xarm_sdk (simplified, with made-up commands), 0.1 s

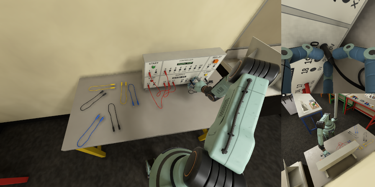R 587 -335 64, 88 9 -47, -48 13 -87, 18, tips 0 -17 132, 15 8 132, -15 9 132. Base. Head -9 54. Camera 40 199 762, 58 -9 -81, -15 -99 0
arm.set_servo_cartesian([586.9, -334.9, 64.1, -118.4, 9.2, -89.3])
arm.set_gripper_position(108)
arm.move_thumb(0.0, -17.0, 132.0)
arm.move_index(14.9, 8.3, 132.3)
arm.move_middle(-14.8, 8.6, 132.3)
base.move(0.0, 0.0, 0.0)
head.move(-8.7, 54.4)

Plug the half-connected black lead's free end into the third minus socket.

arm.set_servo_cartesian([584.5, -334.9, 64.1, -118.4, 9.2, -89.3])
arm.set_gripper_position(106)
arm.move_thumb(0.0, -16.8, 132.1)
arm.move_index(14.5, 7.9, 132.3)
arm.move_middle(-14.4, 8.3, 132.2)
base.move(0.1, 0.0, 0.0)
head.move(-8.5, 54.3)
